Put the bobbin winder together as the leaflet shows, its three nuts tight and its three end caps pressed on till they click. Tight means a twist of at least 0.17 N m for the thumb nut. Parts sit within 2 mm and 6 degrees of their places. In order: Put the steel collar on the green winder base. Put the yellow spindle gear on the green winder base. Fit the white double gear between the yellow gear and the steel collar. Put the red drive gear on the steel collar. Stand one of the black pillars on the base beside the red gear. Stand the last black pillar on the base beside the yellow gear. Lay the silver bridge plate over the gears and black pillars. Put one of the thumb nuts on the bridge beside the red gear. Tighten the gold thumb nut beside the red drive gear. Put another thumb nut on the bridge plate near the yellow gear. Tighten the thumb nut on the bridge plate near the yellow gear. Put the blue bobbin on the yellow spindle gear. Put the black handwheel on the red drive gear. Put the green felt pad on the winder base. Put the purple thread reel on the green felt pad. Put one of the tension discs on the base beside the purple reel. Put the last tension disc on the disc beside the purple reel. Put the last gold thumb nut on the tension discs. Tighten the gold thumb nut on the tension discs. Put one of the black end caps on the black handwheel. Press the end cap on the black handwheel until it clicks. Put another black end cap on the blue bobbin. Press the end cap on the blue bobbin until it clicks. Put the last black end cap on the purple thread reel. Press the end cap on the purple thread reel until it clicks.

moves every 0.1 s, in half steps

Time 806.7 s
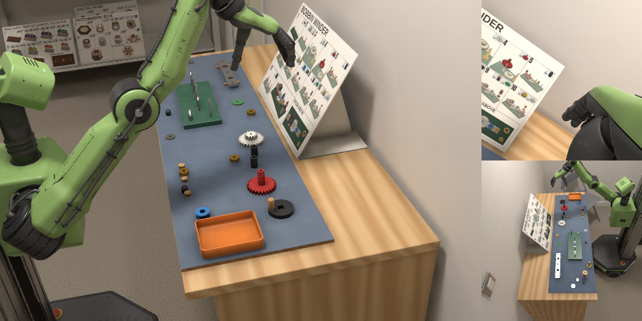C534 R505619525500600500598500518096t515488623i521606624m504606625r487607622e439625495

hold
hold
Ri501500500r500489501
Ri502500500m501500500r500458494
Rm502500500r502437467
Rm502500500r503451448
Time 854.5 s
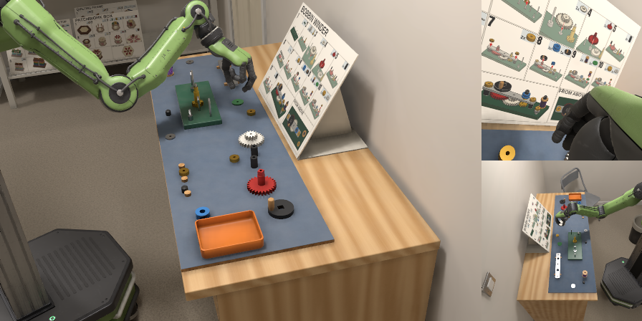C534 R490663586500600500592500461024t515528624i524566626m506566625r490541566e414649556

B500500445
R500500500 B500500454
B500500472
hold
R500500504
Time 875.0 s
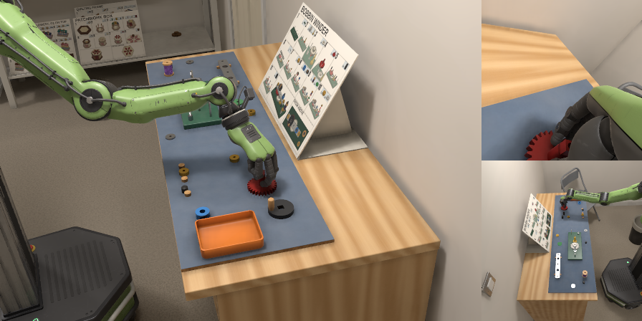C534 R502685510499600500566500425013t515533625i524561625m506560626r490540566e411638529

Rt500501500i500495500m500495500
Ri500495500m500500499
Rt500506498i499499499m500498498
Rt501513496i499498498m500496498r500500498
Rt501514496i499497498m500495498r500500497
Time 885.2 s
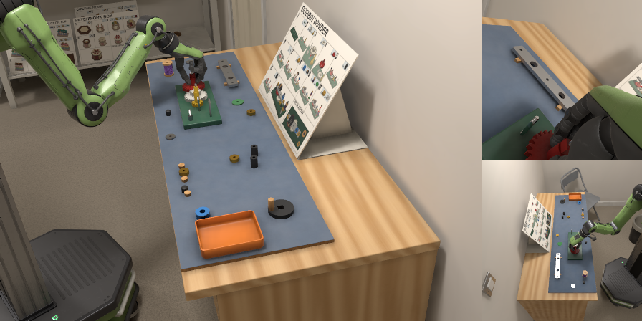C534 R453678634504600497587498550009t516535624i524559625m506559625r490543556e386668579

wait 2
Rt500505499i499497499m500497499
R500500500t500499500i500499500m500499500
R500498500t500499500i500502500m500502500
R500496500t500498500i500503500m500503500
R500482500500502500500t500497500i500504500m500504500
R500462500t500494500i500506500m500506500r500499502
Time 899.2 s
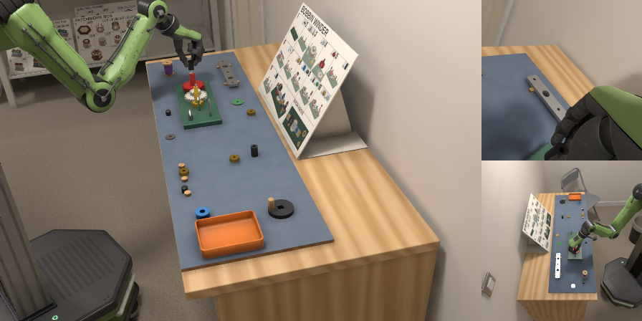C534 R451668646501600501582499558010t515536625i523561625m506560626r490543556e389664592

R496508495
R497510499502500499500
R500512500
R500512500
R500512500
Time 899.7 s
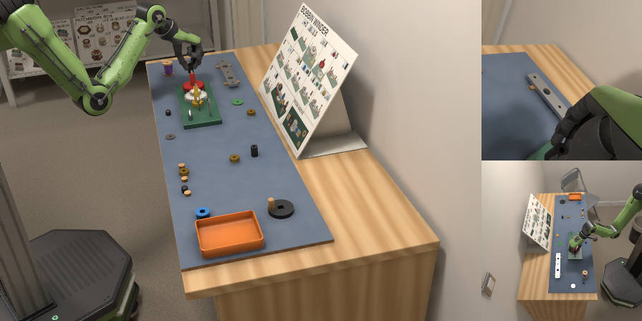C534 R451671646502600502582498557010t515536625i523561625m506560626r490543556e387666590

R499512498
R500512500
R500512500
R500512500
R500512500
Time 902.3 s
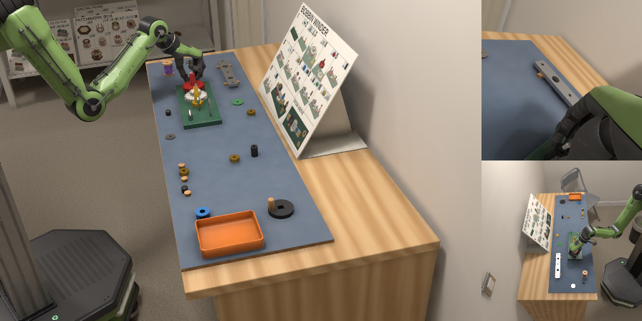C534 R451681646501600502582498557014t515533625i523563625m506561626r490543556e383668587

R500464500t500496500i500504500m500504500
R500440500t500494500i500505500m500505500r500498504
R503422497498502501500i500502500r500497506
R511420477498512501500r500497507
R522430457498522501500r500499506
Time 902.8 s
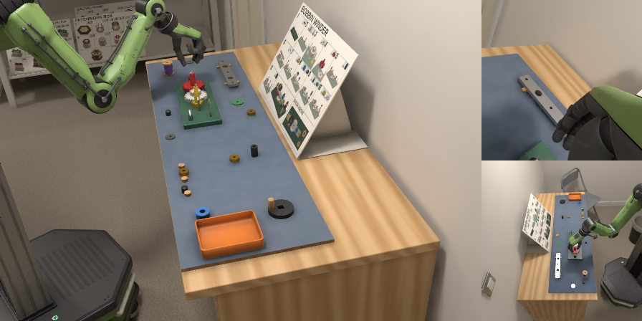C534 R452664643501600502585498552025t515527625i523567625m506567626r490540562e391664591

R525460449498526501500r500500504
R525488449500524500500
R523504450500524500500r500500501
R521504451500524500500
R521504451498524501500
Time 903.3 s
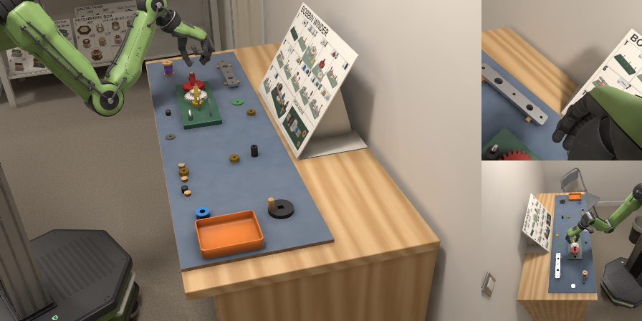C534 R459661629501600501595498532025t515527625i523567625m506567626r490540566e398662582

R524506452498526501500
R524506452500526500500
R523506450500526500500
R521506451498526501500
R521506451498526501500
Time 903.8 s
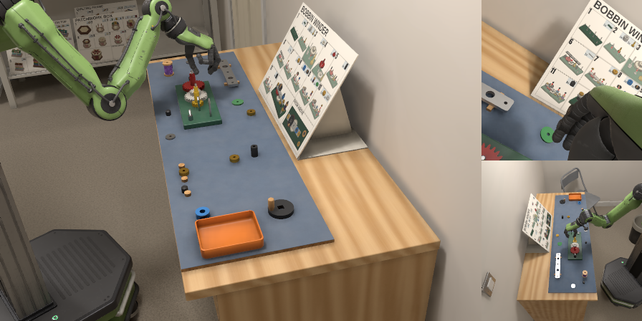C534 R465663617501600501600499509025t515527625i523567625m506567626r490540566e402661571

R523504450500526500500
R523504450499526498500
R523506450500528500500
R522506452500528500500
R522504452500528500500
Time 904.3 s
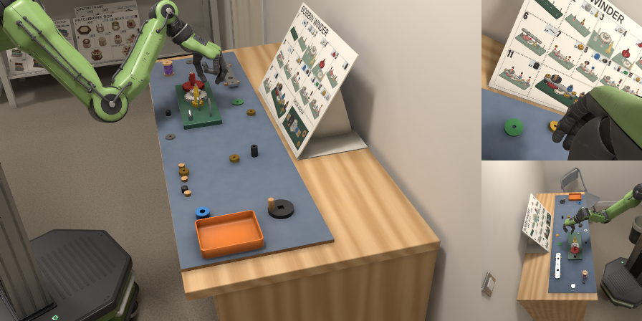C534 R471664604501600501599499484025t515527625i523567625m506567626r490540566e406658561

R523504450498528501500
R523506450498530501500
R521506451500530500500
R521504451500530500500
R521504451500530500500
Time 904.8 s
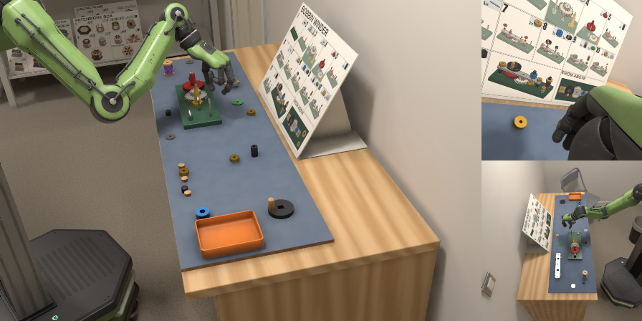C534 R476665591500600500590500457025t515527625i523567625m506567626r490540566e409654554

R523504450500532500500
R523506450500534500500
R521504451500532500500
R521504451500532500500
R521504451497530499500
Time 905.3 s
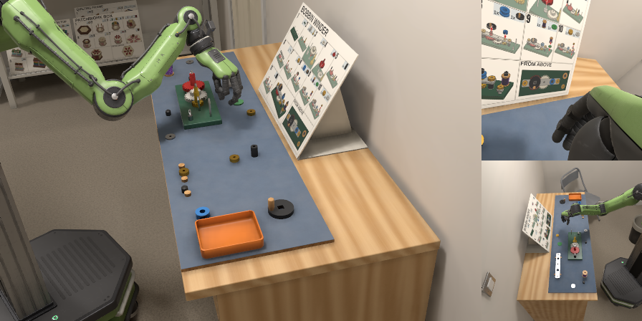C534 R483667579500600500574500432025t515527625i523567625m506567626r490540566e413649550

R523504450497528499500
R521504451497526499500
R521504451497526499500
R521506451497526499500
R522506452499528498500
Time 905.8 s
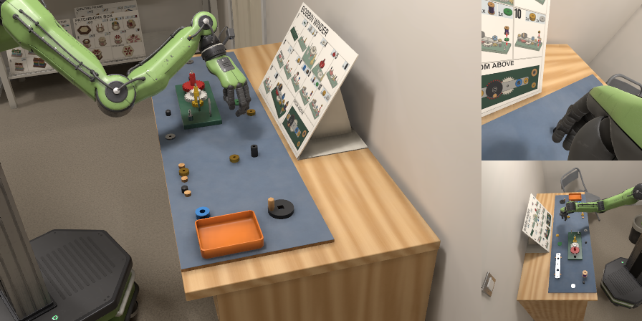C534 R489668566500600498555498417025t515527625i523567625m506567626r490540566e416645547

R522504452499530498500
R521504451500530500500
R521506451500530500500
R521508451502532499500
R519510451503534501500
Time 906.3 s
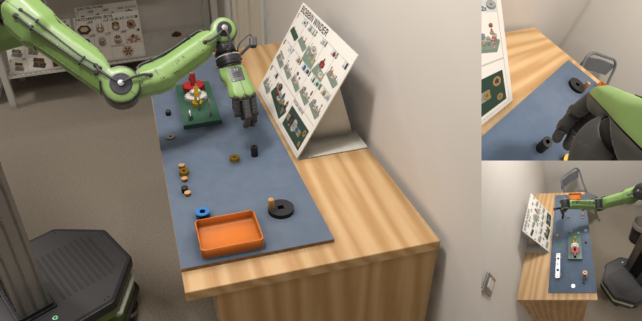C534 R495670553500600499529499404025t515527625i523567625m506567626r490540566e421640547

R518512452503532501500
R517522457502522499500
R515534462500512500500
R507538477500502500500
R501532493
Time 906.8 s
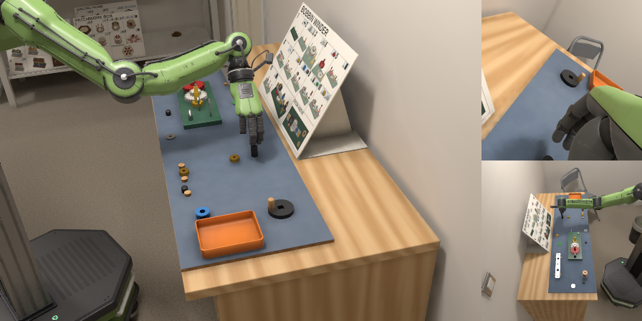C534 R498678544499600500516500401025t515527625i523567625m506567626r490540566e424637548

R498520501
R500506500499498498500
hold
hold
hold
R499508503t500497500i500503500m501503500
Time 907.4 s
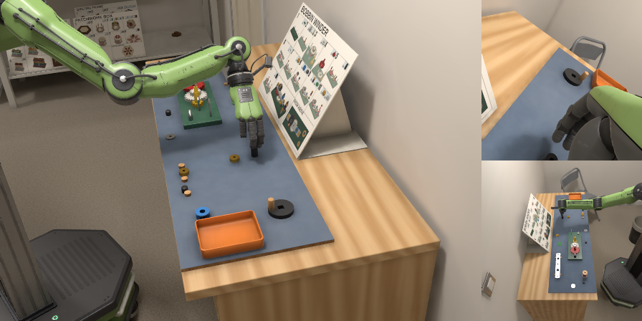C534 R498679544500600500517500401025t515527625i523567625m506567626r490540566e423638548

R499518503500498500500t500496500
R499524503500496500500i500503500
R498522501500494500500
R498518501
R500514500500496500500
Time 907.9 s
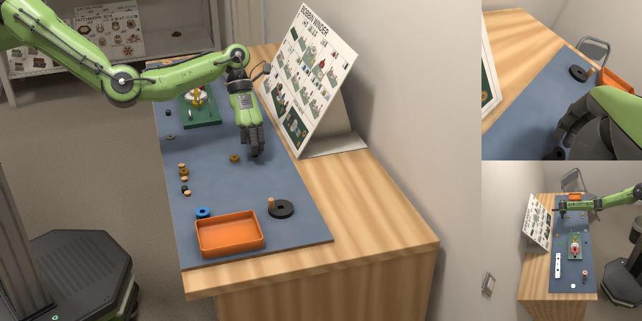C534 R498685544500600500520500402032t515523625i524570626m507570626r490540566e421640548

hold
hold
hold
Rt500508500i500495500m500494500
hold
Rt500507500i500494500m500494500
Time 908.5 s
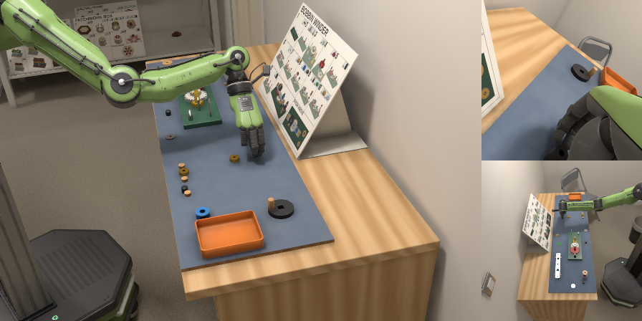C534 R498686544500600500521500402022t515529625i524567626m507565626r490540566e421640548

Rt500506500i500494500m500493500
Rt500506500i500494500m500494500
Rt500506499i500494499m500493499
Rt500501499i500494500m500498499
Rt501506498i500498499m499497498
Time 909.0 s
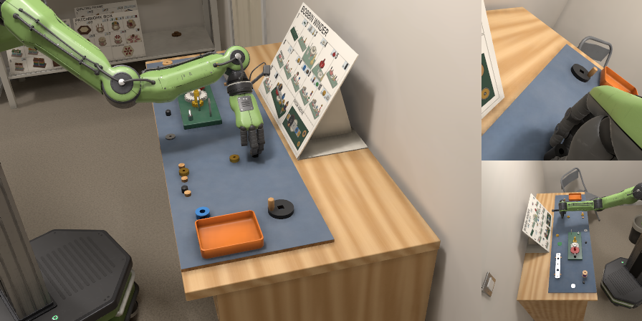C534 R498685544500600500521500402011t515533625i524559626m507559626r490540566e421640548

Rt501513496i499497498m499495497r500500498
Rt502518495i499495498m499493497r500500497
R500494500500502500500t501517495i499493498m500492497r500500497
R500484500500504500500t501515495r500500497
R499468503500506500500i498492497r500500497
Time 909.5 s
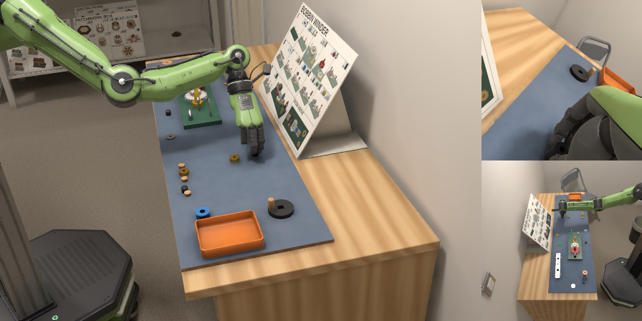C534 R498684544500600500520500402008t515536624i525560626m506559626r490540562e422639548

R494456507500508500500r500500497
R490454516498502501500
R484462527498490501500r500501497
R477470537496480500500
R472474539496476500500
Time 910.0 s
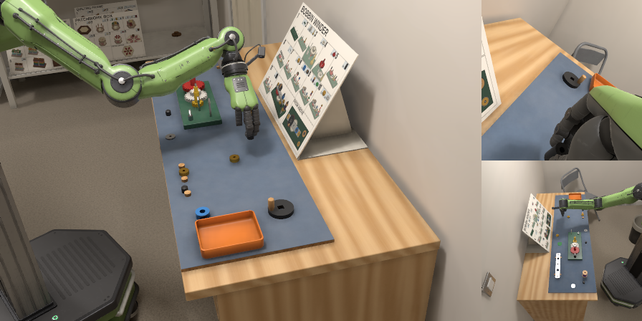C534 R495674550500600498524498403008t515536625i524559625m507559626r490541557e421639547

R474478539496476502500r500501499
R479486536498474501500
R481494535498474501500
R482494533497474499500r500501499
R479494532497474499500
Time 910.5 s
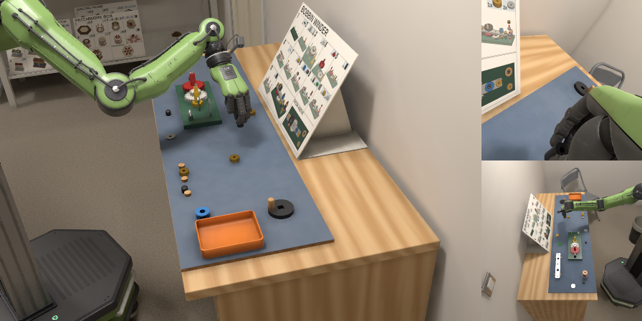C534 R489670559501600495546495411008t515536625i524559625m507559626r490542556e417643544

R478494532497474499500
R476492538498474501500
R474490543498472501500
R473490546500470500500
R470490545500470500500
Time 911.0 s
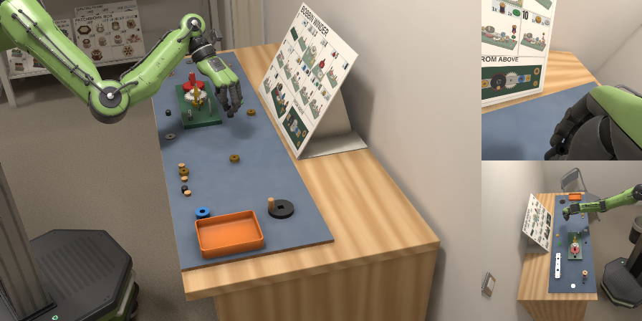C534 R482668568503600494567493426008t515536625i524559625m507559626r490543556e412647543

R469490547500470500500
R469490547501472502500
R471490547503472501500
R471490547502472499500
R469490547503472501500
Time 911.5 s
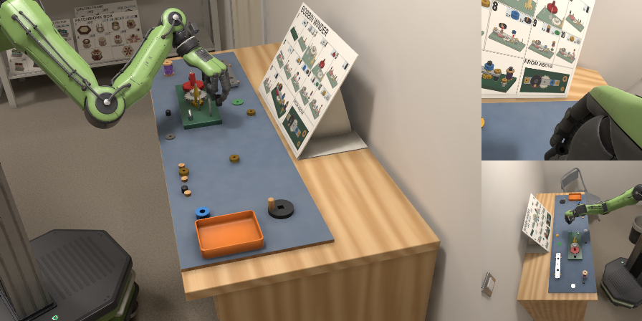C534 R474665580505600496584493446008t515536625i524559625m507559626r490543556e408651544

R469490547501474502500
R471490547501474502500
R471490547501474502500
R470492545501474502500t500514495
R474494543502476504500
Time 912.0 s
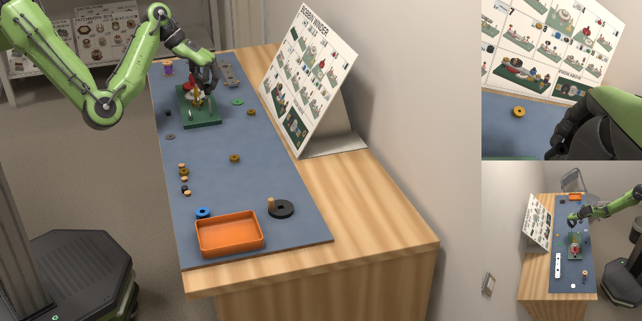C534 R466663592504600498594495468008t515536625i524559625m507559626r490543556e405656549

R475496540502478504500
R476498540502480504500
R478506534502482504500
R482520528503486505500
R489528518503492505500
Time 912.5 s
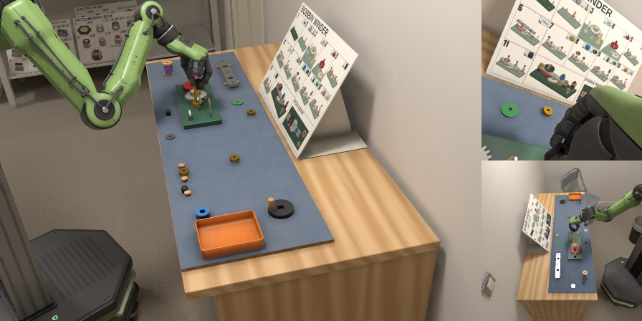C534 R461664601501600499599499484008t515535624i524559625m507559626r490543556e402660556

R495528509502494504500
R499520503
R498510501
hold
hold
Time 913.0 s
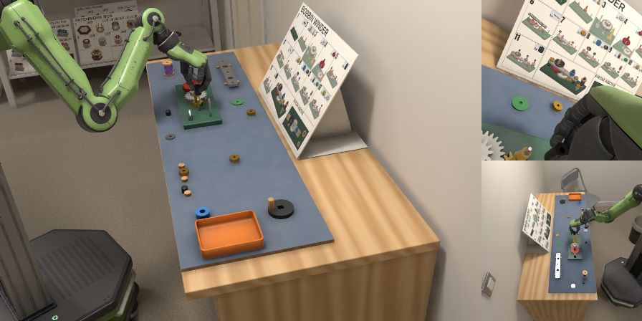C534 R460668602500600500599500487008t515535624i524559625m507559626r490543556e399661556

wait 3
R502498499
hold
R502500499500500500500
hold
hold
R498500501500498500500
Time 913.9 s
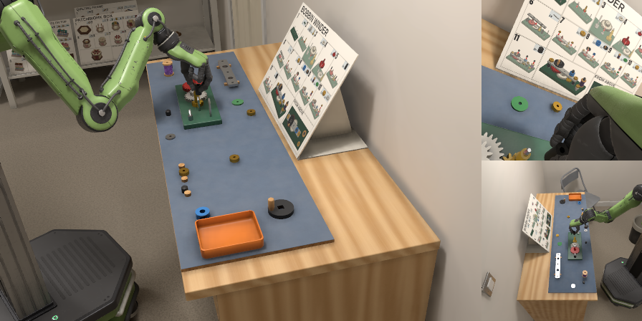C534 R460668602500600500599500487008t515535624i524559625m507559626r490543556e399661556

R496502500498494496500
R494504501497488495500
R494506501498490496500
R496510502
R499512503500498500500
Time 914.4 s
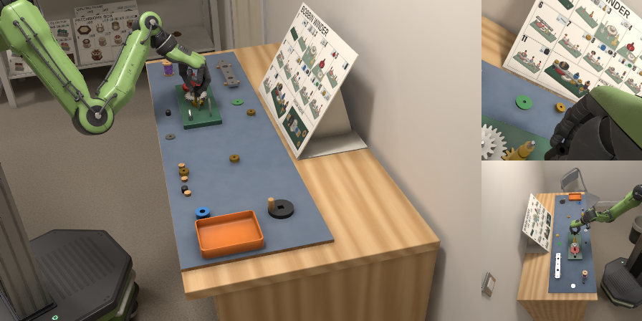C534 R459670602502600499600498493008t515535624i524559625m507559626r490543556e397662554

R501512502
R500512500500498500500
R500512500
R500512500500498500500
R500512500
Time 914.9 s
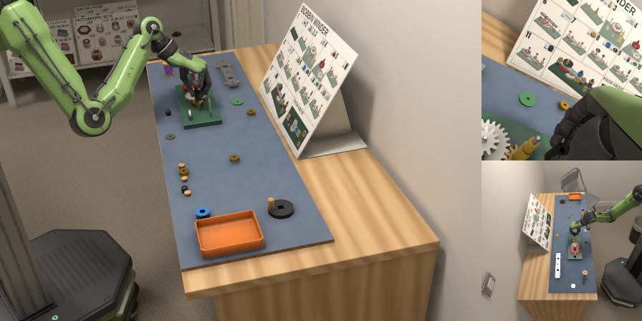C534 R459673602502600498600498495008t515536624i524559625m507559626r490543556e395662553

R498512501500498500500
R498512501
R500512500500498500500
R500512500
R500512500500498500500
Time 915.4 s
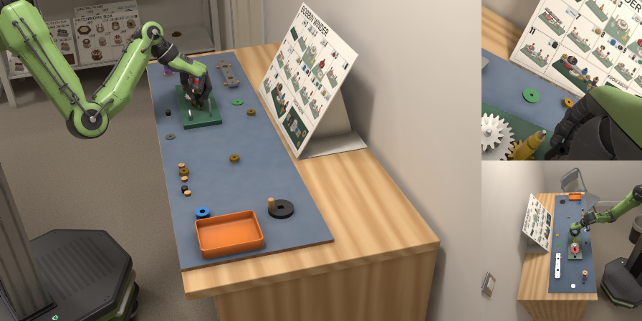C534 R459676602502600499600498496008t515535624i524559625m507559626r490543556e394663552

R500510500500498500500
R500510500500498500500
R500510500500498500500
R500512500500498500500
R500512500500498500500
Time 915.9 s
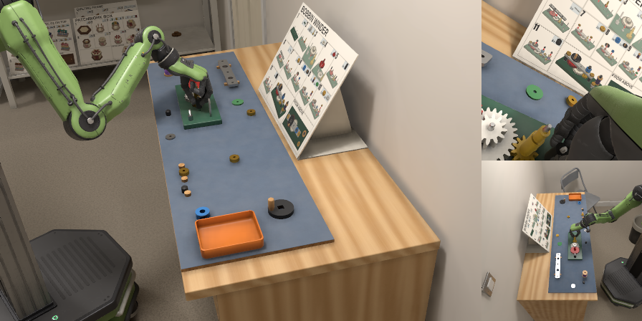C534 R459679602502600498600498498008t515535624i524559625m507559626r490543556e392664551

R500512500500498500500
R500512500500498500500
R498512501500498500500
R498508501
R500504500
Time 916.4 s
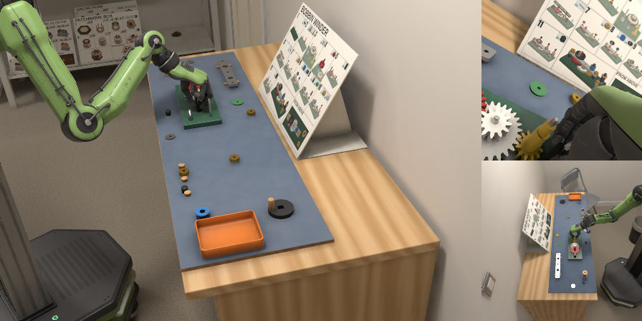C534 R459682602502600499600498500008t515535624i524559625m507558626r490543556e391664550

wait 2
R500500500t500508498i499496499m500495498
Rt500501500i500499500m500499500
R500498500t500499500i500501500m500501500
R500496500t500498500i500503500m500503500
R500484500500504500500t500497500i500504500m500504500
R503466501501510502500t500493500i500507500m500508500r500499502
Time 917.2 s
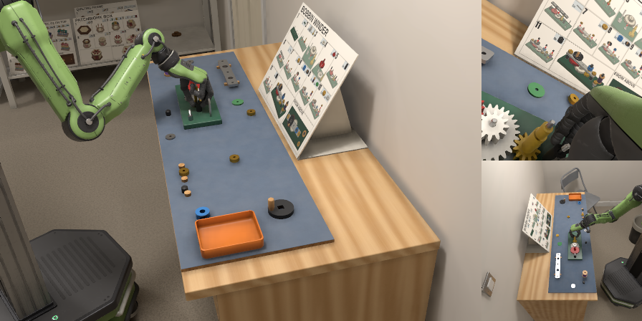C534 R459679602502600499600498498016t515531625i524563625m507562626r490543556e391664550

R517446499501516502500i500505500r500499505
R534436497501522502500t500496499i500502500m500503499r500497506
R564444495501526502500r500498506
R588460490501526502500r500499505
R601472489501522502500
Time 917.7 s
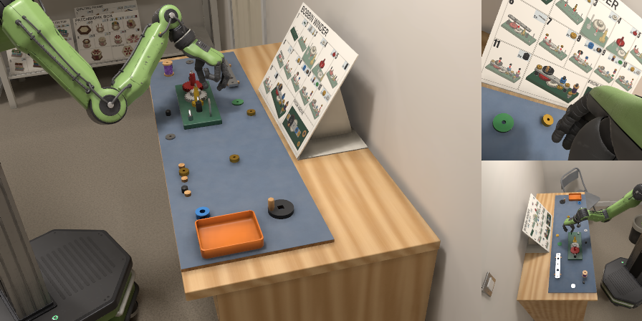C534 R474666601500600500597500477025t515526624i524566625m507567625r490540565e406657558

R600478487500516500500r500500502
R583484488499510498500
R559488490
R531494495
R510498498
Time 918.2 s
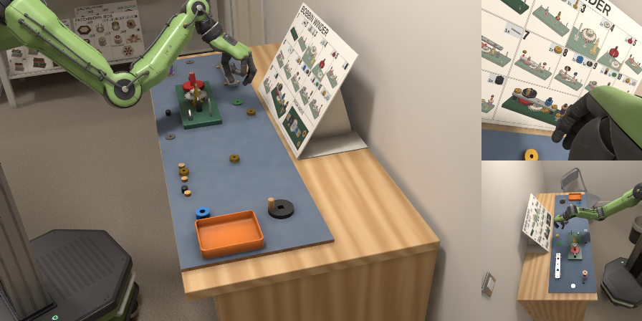C534 R490663599499600500596500471025t515526624i524566625m507567625r490540566e416649564

hold
hold
R500500500500502500500
hold
B500500504
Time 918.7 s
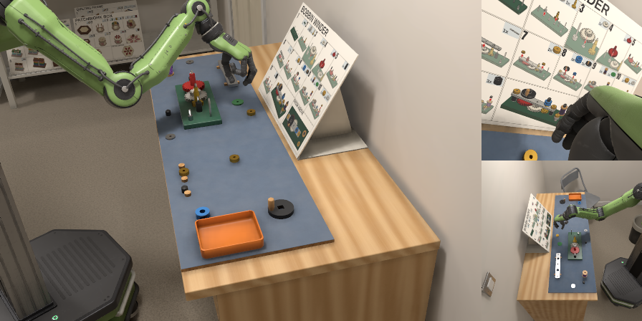C534 R490663599500600500596500471025t515526624i524566625m507567625r490540566e416649564

B500500516
B500500533
R499500503 B500500549
R500500504500498500500 B500500560
B500500568
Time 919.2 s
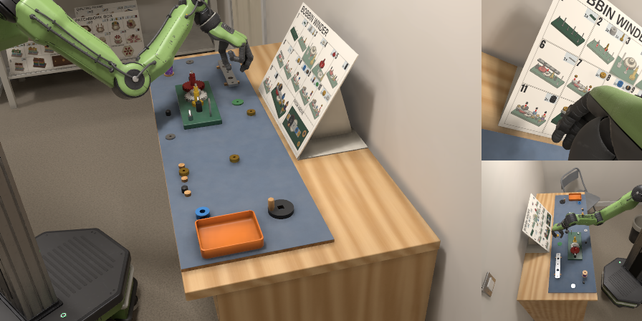C534 R487663626500600500599500487025t515526624i524566625m507567625r490540566e419649577

R498498501 B500500571
B500500569
B500500561
B500500550
B500500536
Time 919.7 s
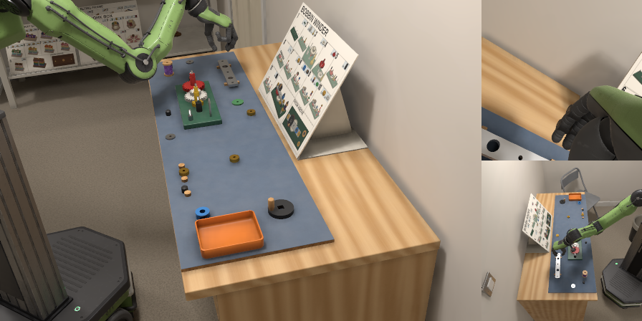C534 R475663663500600500600500509025t515526624i524566625m507567625r490540566e420649601

R501500497 B500500519
hold
R501500497500502500500
hold
R500500500500500500500
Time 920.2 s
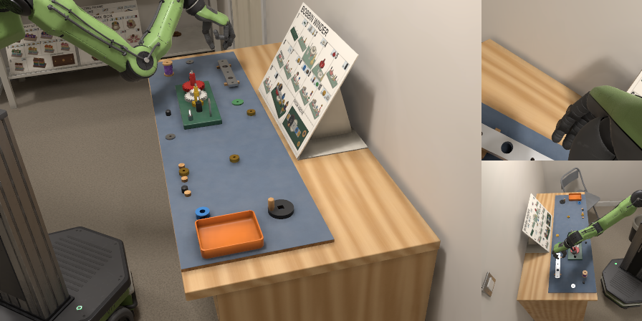C534 R474663666500600500600500510025t515526624i524566625m507567625r490540566e420649605

hold
hold
R503514503497494499500t500495500i500506500m500506500
R510530507495488498500t500489500i500512500m500512500
R516550510496486500500
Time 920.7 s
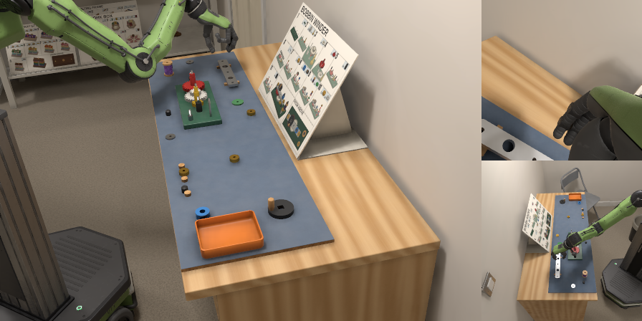C534 R476667666500600497599500516041t515519624i524575625m507575625r490540566e419650604

R519560513497488499500
R518560511500492500500
R515552509
R509540505503500501500
R503530501
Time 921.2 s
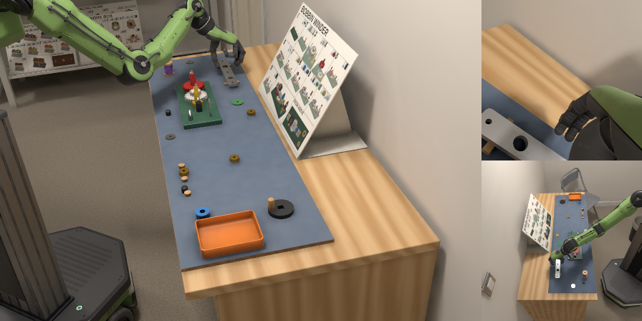C534 R479681669500600497598501520048t515515624i524578625m507579625r490540566e417652604

R500516500502500499500
hold
hold
hold
R500506500502500499500
R500514500
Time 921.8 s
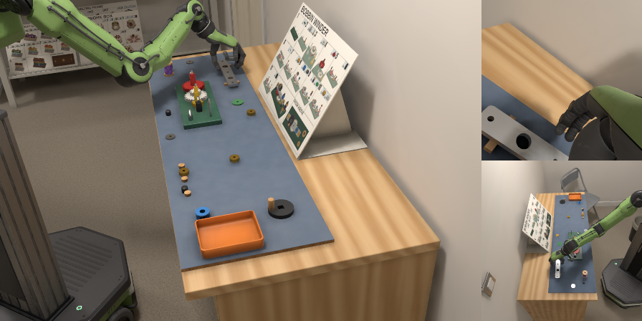C534 R479683669500600499598500520048t515515624i524578625m507579625r490540566e416653603

R500520500502500499500
R498518501502500499500
R498514501
R500510500
R500506500500500500500
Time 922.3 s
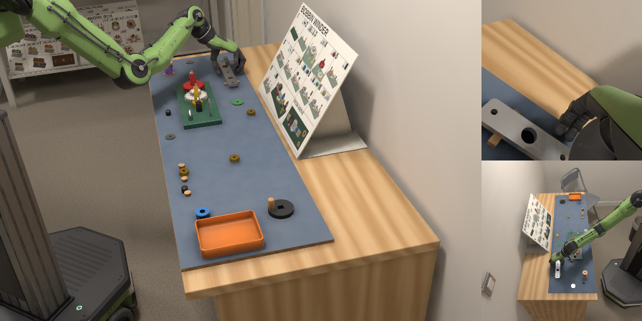C534 R479687669500600500598500520048t515515624i524578625m507579625r490540566e415654602

hold
hold
Rt500504500i500496500m500496500
Rt500505500i500495500m500495500
Ri500495500m500495500
Rt500504500i500495500m500495500
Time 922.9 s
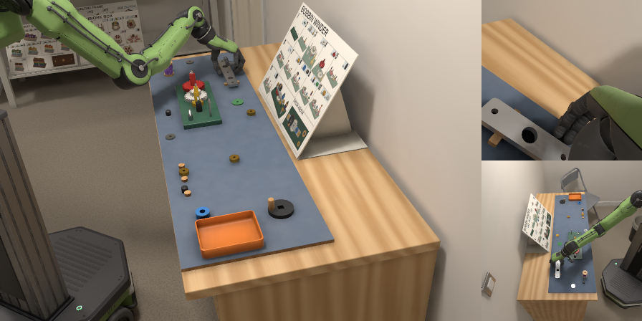C534 R479687669500600500598500521038t515520624i524573625m507573625r490540566e415654602

Ri500495500m500495500
Rt500503500i500495500m500495500
Rt500503500i500495500m500495500
Rt500503500i500495500m500495500
Rt500499500i499499500m499500500
Rt501512498i499494498m499495498r500500499
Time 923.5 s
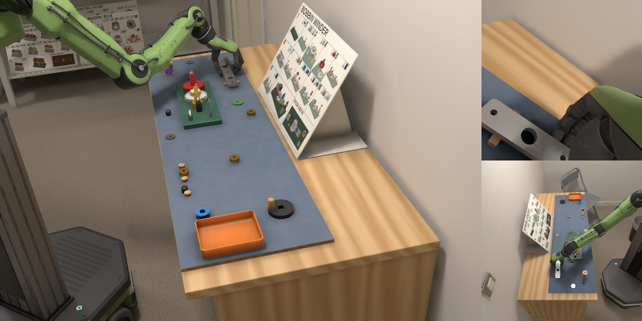C534 R479687669500600500598500521030t515522624i524567626m506567625r490540566e415654602

Rt502525493i498489496m499490495r500500497
Rt504534488i498484495m500485494
R500498500r500500497
R497488499500502500500i498483495m499484494r500500497
R496476500t503532488
